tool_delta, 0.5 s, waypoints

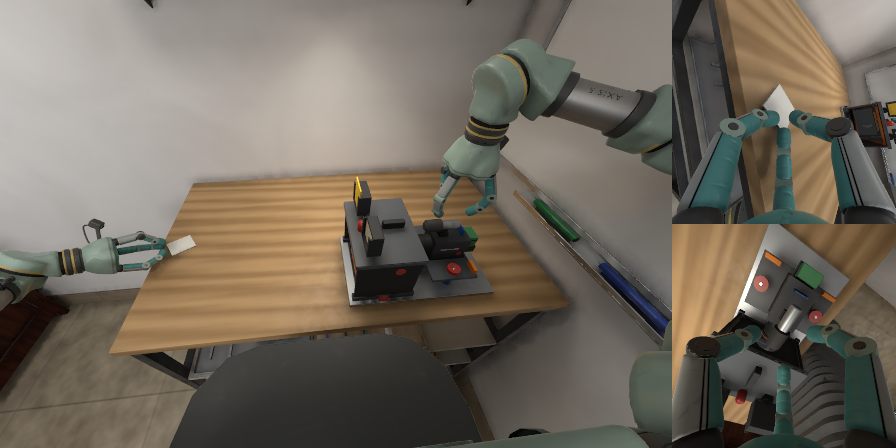R 246 345 392, 0 100 0, 10 0 -99, 59, tips 0 -38 147, 32 19 146, -33 19 146. L -486 530 423, 69 43 59, 32 -90 28, 14, tips 0 15 147, 12 -8 146, -13 -8 147. Base. Head -6 46. Camera 1342, 0 72 70, 100 0 0

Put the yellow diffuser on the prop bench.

R500500500500500500501t500500500i500500500m500500500 L500502497500500500510t500505500i506497500m494498500 B500500500
